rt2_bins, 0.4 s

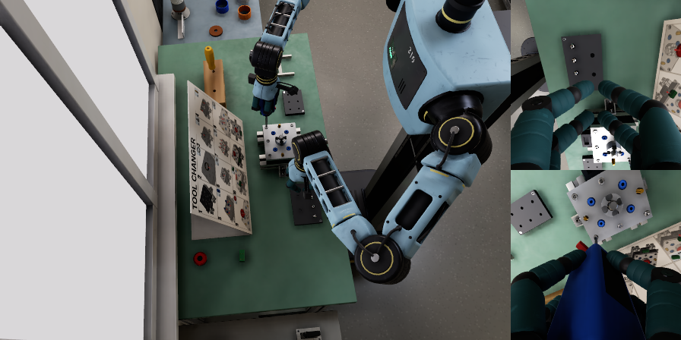R 419 -109 1059, 1 -1 -100, 43 90 0, 18, tips 20 -16 129, 19 18 130, -19 17 130, -19 -17 130. L 341 147 1033, 0 0 -100, 100 -7 0, 3, tips 19 10 131, 19 -10 131, -19 -9 131, -19 10 131. Base. Camera 482 577 2106, -1 -41 -91, -100 8 -2

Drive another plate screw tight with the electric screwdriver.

0 128 128 127 128 128 128 248 128 128 128 128 128 128 128 128 128 128 128 128 128 128 128 128 128 128 247 128 128 128 128 128 128 128 128 128 128 128 128 128 128 128
